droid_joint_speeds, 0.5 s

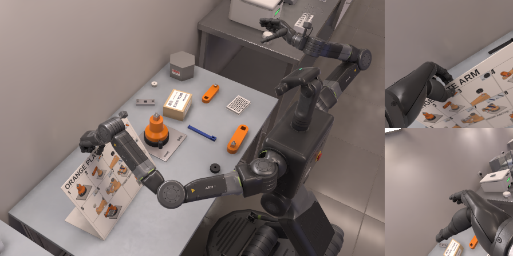R joints 38 107 24 140 -107 70 -43, 346 -286 561, 84 48 -26, 53 -82 21, 96, tips 15 -12 123, 21 106 124, 4 106 125, -13 107 122, -28 104 102. L joints 82 52 -50 66 59 -80 17, 621 455 257, 0 0 -100, -98 -18 0, 10, tips 15 -32 125, 24 -57 125, 6 -58 125, -10 -41 66, -21 -39 60. Torso joints 278. Base. Camera -180 1054 1423, 36 -59 -73, -81 -58 7

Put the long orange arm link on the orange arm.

[0.00, 0.00, 0.00, 0.00, 0.00, 0.00, 0.00, 0.00, 0.000, 0.000, 0.000, 0.000, 0.000, 0.000, 0.000, 0.000, 0.000, 0.000, 0.000, 0.000, 0.000, 0.000, 0.000, 0.00, 0.00, 0.00, 0.00, 0.00, 0.00, 0.00, 1.00, 0.001, -0.020, -0.005, -0.002, 0.012, -0.003, -0.001, 0.011, -0.004, 0.000, 0.000, 0.000, -0.001, -0.001, -0.002, 0.000, 0.000, 0.000, 0.000]
